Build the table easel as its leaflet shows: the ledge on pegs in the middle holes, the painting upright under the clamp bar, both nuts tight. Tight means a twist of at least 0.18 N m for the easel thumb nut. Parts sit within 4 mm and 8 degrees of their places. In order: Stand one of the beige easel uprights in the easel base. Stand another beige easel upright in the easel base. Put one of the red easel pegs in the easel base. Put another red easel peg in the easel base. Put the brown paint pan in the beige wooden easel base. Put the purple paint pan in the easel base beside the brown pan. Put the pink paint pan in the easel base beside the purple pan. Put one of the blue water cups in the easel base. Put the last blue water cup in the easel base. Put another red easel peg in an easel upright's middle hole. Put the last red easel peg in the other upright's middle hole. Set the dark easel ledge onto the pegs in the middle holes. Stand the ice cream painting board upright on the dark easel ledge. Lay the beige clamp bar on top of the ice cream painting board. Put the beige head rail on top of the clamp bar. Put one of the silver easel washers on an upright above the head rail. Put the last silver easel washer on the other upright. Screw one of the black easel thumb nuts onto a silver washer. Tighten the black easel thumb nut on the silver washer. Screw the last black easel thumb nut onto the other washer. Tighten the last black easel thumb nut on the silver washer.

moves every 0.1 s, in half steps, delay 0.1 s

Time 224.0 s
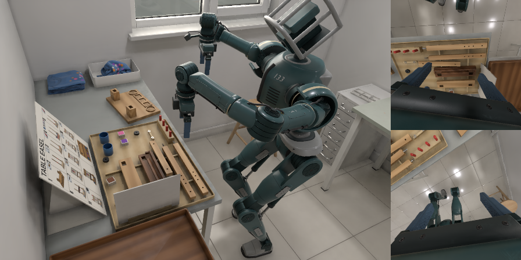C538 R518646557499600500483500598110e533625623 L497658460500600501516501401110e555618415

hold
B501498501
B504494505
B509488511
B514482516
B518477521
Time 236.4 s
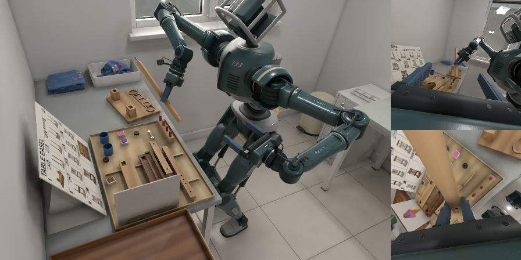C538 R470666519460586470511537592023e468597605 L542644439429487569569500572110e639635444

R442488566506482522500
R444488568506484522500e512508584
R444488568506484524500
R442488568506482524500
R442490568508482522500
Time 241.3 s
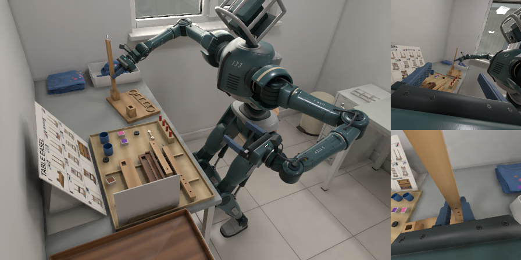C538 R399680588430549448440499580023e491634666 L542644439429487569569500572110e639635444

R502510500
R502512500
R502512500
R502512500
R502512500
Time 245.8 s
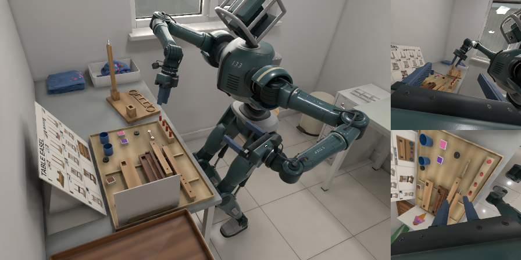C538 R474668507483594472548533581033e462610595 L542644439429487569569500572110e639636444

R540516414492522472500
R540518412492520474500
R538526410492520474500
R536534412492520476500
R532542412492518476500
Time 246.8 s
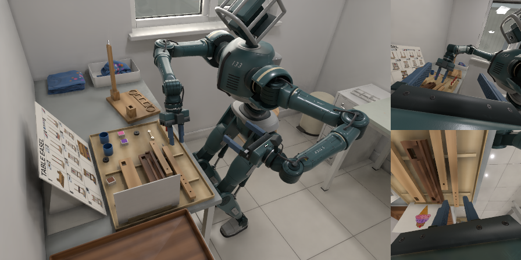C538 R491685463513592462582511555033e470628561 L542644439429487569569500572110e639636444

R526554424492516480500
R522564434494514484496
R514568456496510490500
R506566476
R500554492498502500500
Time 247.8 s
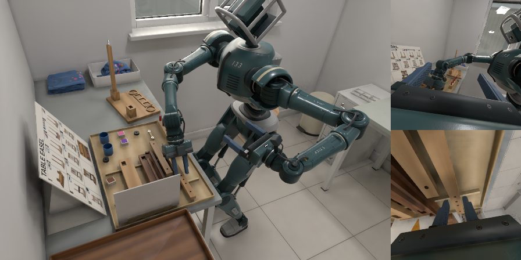C538 R497708447521587456590500544032e483648546 L542644439429487569569500572110e639636444

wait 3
R500504500
R500510500500500498503
R500518500
R500522500498500500496
R498522500
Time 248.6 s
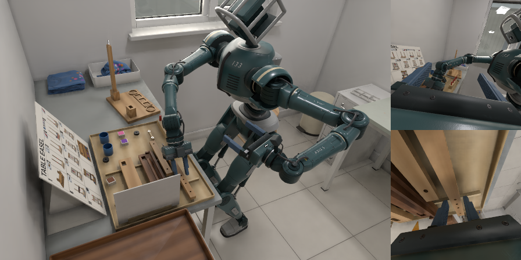C538 R497711447522587456590500544030e483650546 L542644439429487569569500572110e639636444

R498518500
R500514500
R500510500
hold
hold
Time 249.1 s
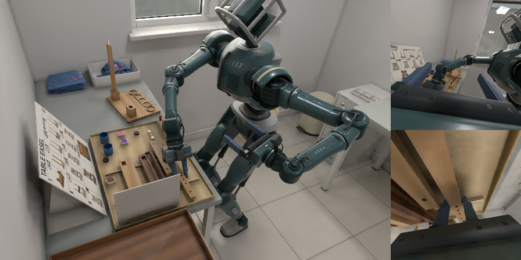C538 R496715447522587455590500544031e484652546 L542644439429487569569500572110e639636444

hold
R500500500500502500469
hold
R500500500500500500500
hold
hold
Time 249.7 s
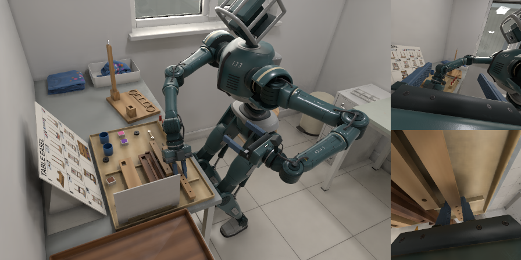C538 R496715447521587455590500544023e484652546 L542644439429487569569500572110e639636444

hold
R500480500
R500458500
R498432500
R498418502
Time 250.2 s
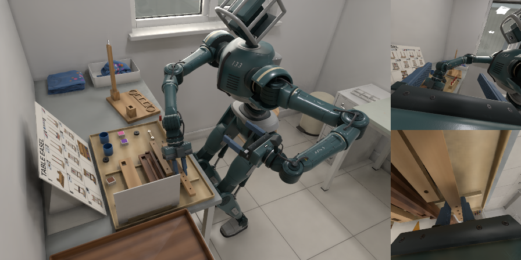C538 R496709447522587455590500544023e483650546 L542644439429487569569500572110e639636444

R496412510502496506500
R492418522504490512500
R486434534506486516500
R482454546506482520500e478446524
R482470550506480524500
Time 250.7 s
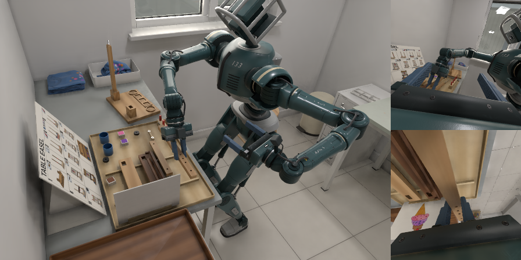C538 R494688453515590459585509552023e477633551 L542644439429487569569500572110e639636444

R480476550506480526500
R480478550508480524500
R480480552508480524500
R480478550508480524500
R480476550506480524500
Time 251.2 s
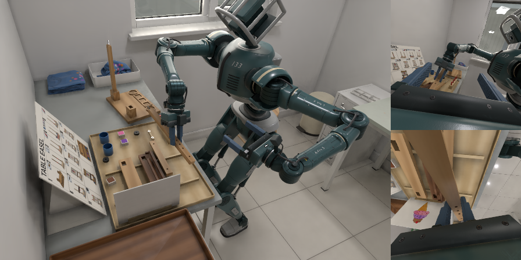C538 R489683465503594466572522566023e473625557 L542644439429487569569500572110e639636444

R480476550506480524500
R482478550508482524500
R482478548508482524500
R482478546506480524500
R480476546506480524500
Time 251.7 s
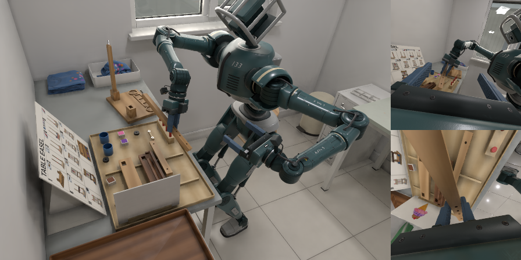C538 R484676478487595470553532579023e470615566 L542644439429487569569500572110e639636444

R482476548508480524500
R482476548508482526500
R480476550506482526500
R476478550506480524500
R474478550508480524500
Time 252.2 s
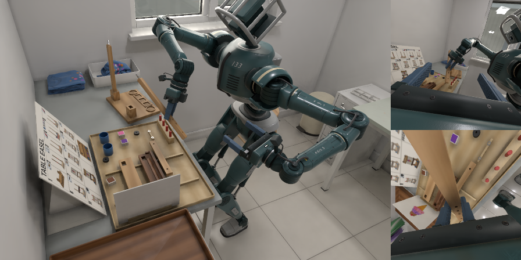C538 R479669491470591471527538589023e468606578 L542644439429487569569500572110e639636444

R470482548508480524500
R466486548506482524500
R462490548506482524500e498478546
R460490546506480524500
R460490546508480524500
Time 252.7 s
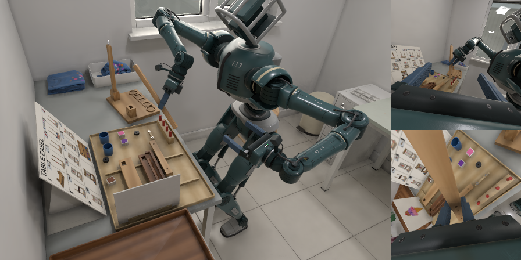C538 R471666503457585469505536593023e468601587 L542644439429487569569500572110e639636444

R460492548508482524500
R460492548506482526500
R460494550506480526500
R460492550506480524500
R460492550506482524500
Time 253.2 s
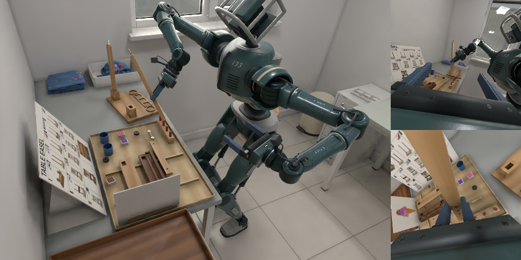C538 R459664517444574464478528593023e467600605 L542644439429487569569500572110e639635444

R460492548506482524500
R460492548506482524500e508502564
R460492548506482524500
R462490548508480526500
R462490548508480526500
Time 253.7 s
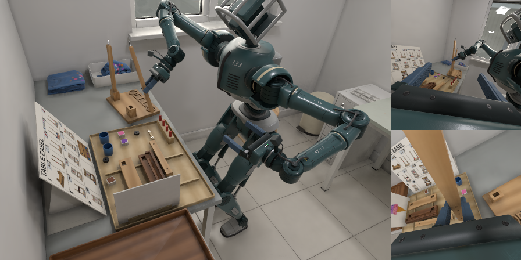C538 R450662528436564458459517590023e468601619 L542644439429487569569500572110e639635444

R462490548506482524500
R456494552504482522500e520550588
R450502556506482522500e521574596
R444516558504486518500e524584588
R442526554502490514500e524576570
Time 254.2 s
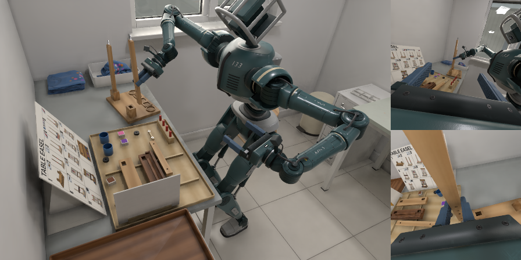C538 R437662543431552449441501581023e474616645 L542644439429487569570500572110e639636444

R450536544
R462540532e514542528
R478536518
R490528508e500526506
R498514502
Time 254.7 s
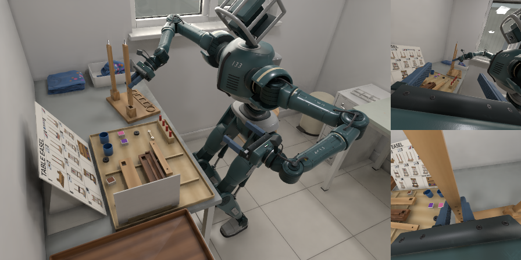C538 R428671550431550448440499580023e477626652 L542644439429487569569500572110e639636444

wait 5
R500500500
hold
hold
R500502500
R500506502502500502500
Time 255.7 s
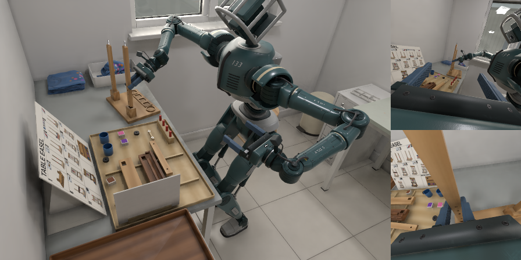C538 R428672551431550448440499580023e476628652 L542644439429487569569500572110e639635444

R500510502
R500512502
R500510500
R500510500
R500512498
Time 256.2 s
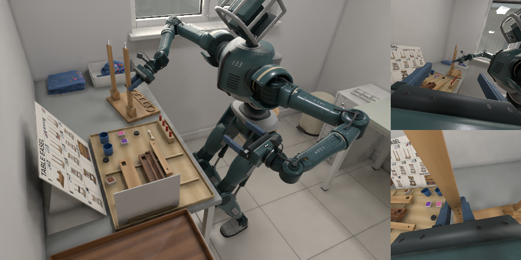C538 R428675551430550448440498580023e476629652 L542644439429487569569500572110e639635444

R498512500
R498510500
R498510500
R498512498
R498510498
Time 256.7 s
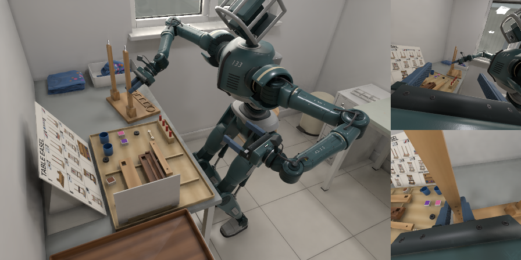C538 R428678551430550448440498580023e475630652 L542644439429487569569500572110e639635444

R498510500
R498510500
R498510502
R500510502
R500512502
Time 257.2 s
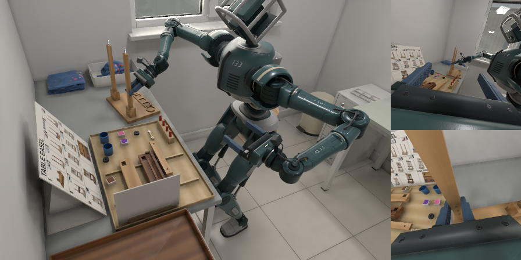C538 R428681551430550448439498580023e475631651 L542644439429487569569500572110e639635444

R500512502e500514502
R500512500
R498512502
R500512500
R500510500
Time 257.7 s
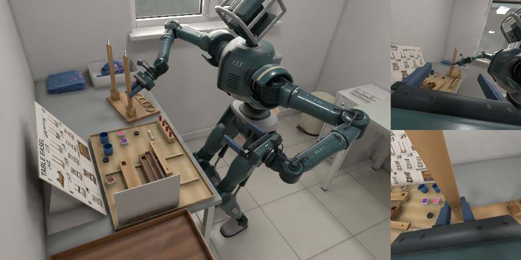C538 R428684551430549448439499580023e475634651 L542644439429487569569500572110e639635444

R500512500e500518502
R500512500e504530506 Le502510500
R500512500e506536506
R500510500e506532506
R498510502
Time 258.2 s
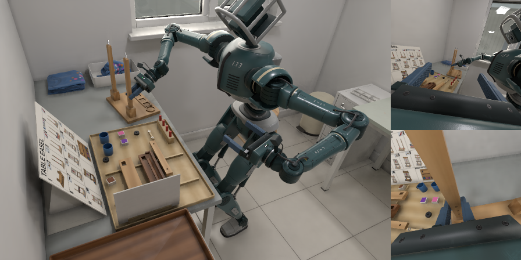C538 R428687551430549448440498580023e476641652 L542644439429487569569500572110e639636444

R498506502
hold
hold
hold
R500500500500500500500
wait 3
R500500500500500500514
hold
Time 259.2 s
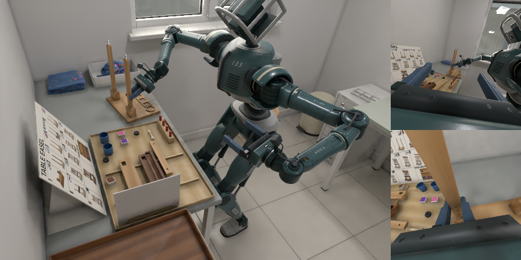C538 R428687551430549448439498580023e476641652 L542644439429487569569500572110e639635444

hold
R500500500
hold
hold
hold
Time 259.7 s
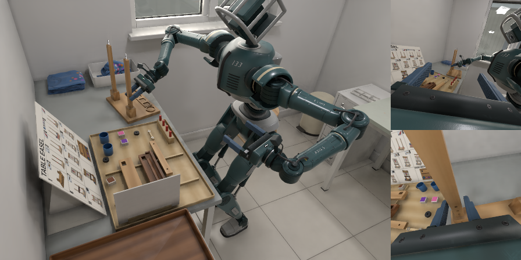C538 R428687551430549448439498580037e476641652 L542644439429487569569500572110e639635444

R516490512
R534478526500500498500
R552466536500502494500
R560462538498508488500
R552476524496512480500
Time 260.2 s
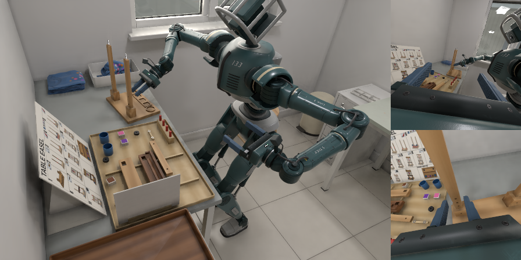C538 R436682557431551449440500580037e481640658 L542644439429487569569500572110e639635444

R536492506494516474503
R522502494492518470500
R518504490492518470495
R516504490492518470500
R516504490492518470500
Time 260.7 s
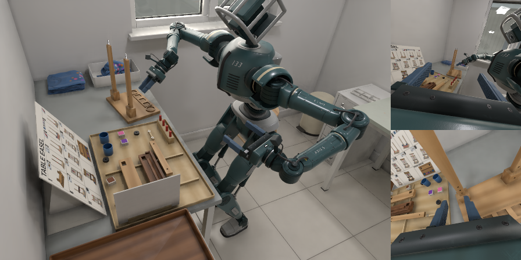C538 R444680557439566456457520588035e480637657 L542644439429487569569500572110e639635444

R516504490494518470500
R518504490494518470500
R518504490492518472500
R518502490492518472500
R518504490492518470503
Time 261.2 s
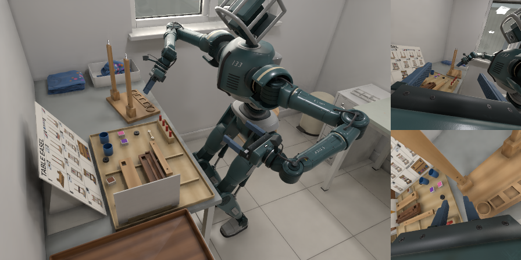C538 R448681555451578460480535592035e476636653 L542644439429487569569500572110e639635444

R518502490492518470500
R518502490492518470495e490490488 Le500500502
R518502490494518470494
R518502490494518470500
R520502490492518472500
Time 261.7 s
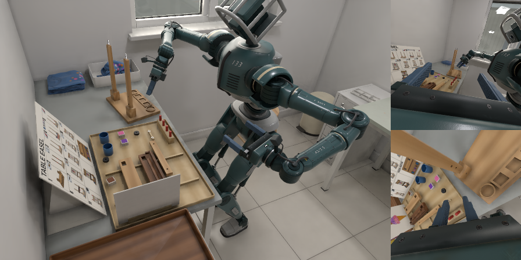C538 R453681552468587462506542590032e473635649 L542644439429487569569500572110e639636444

R520500488492518472500
R518500488492518470500
R518502488492518470500
R520504490492518470503
R520504488492518472500
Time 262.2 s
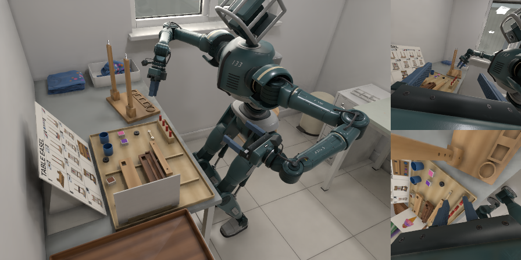C538 R458682549485590460533543584035e472635648 L542644439429487569569500572110e639636444

R516506486492518472494
R514510484492516470500
R514512484492516470500
R512512484492518470500
R512512482494518470500
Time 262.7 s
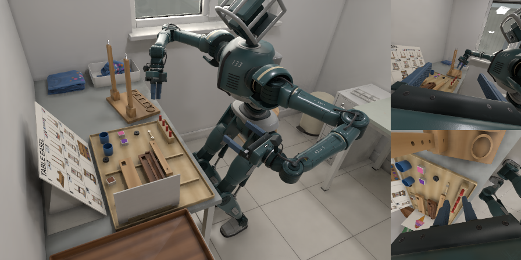C538 R461684546500589455554538575029e471637646 L542644439429487569569500572110e639636444

R514512482492518472500
R514512482492518472500
R512512484492518470503
R510510482492518470497e498506498
R510512484492518472500
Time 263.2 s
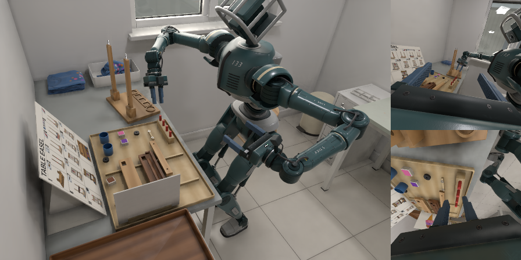C538 R464688541518583447576523561031e470640645 L542644439429487569569500572110e639636444

R510512484492518472493
R512512484492518470500
R510514482492518470500
R510522484494516474500
R508530488496512480500
